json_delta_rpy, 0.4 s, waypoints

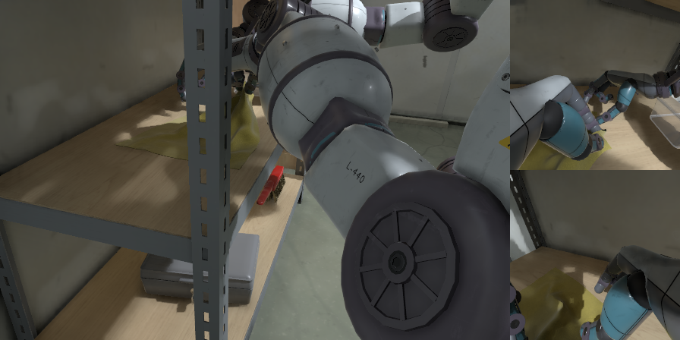R 704 -292 498, -12 62 -78, 96 28 8, 36, tips 21 20 153, 22 97 154, 8 55 92. L 593 -252 543, 4 -69 -73, -100 -1 -5, 0, tips 22 -47 153, 25 -68 155, 9 -55 82. Camera 359 517 757, 22 -86 -45, -96 -27 4

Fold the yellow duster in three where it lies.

{"right": {"position": {"x": -1.7, "y": -6.1, "z": -2.0}, "rotation": {"roll": 3.2, "pitch": 1.6, "yaw": 2.1}, "thumb": {"thumb_x": 0.0, "thumb_y": 0.4, "thumb_z": 0.2}, "index": {"index_x": 0.0, "index_y": 0.3, "index_z": 0.0}, "middle": {"middle_x": -0.1, "middle_y": -0.3, "middle_z": -0.7}}, "left": {"position": {"x": -2.1, "y": -5.7, "z": 3.1}, "rotation": {"roll": 0.7, "pitch": 0.2, "yaw": -1.0}, "thumb": {"thumb_x": 0.5, "thumb_y": -5.1, "thumb_z": -1.7}, "index": {"index_x": 0.9, "index_y": 5.7, "index_z": -1.9}, "middle": {"middle_x": 0.0, "middle_y": 0.0, "middle_z": 0.5}}}
